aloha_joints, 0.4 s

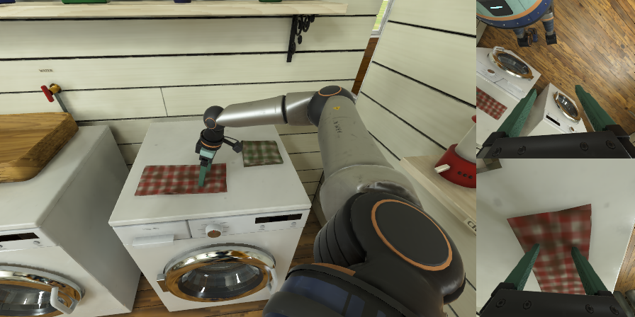R joints 99 64 -116 85 98 -59 -10, 505 -397 867, 21 11 -97, -47 88 0, 66. L joints 133 38 -96 97 127 -106 63, 368 163 1182, 0 0 -100, 0 100 0, 80. Torso joints 330. Camera 93 -66 1361, 49 -60 -63, -78 -63 0
[2.324, 0.658, -1.678, 1.697, 2.217, -1.841, 1.098, 1.00, 1.735, 1.125, -2.031, 1.481, 1.717, -1.030, -0.179, 0.82, 0.330]

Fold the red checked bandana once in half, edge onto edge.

[2.323, 0.662, -1.679, 1.704, 2.216, -1.838, 1.100, 1.00, 1.816, 1.146, -2.064, 1.502, 1.727, -1.089, -0.165, 0.70, 0.331]
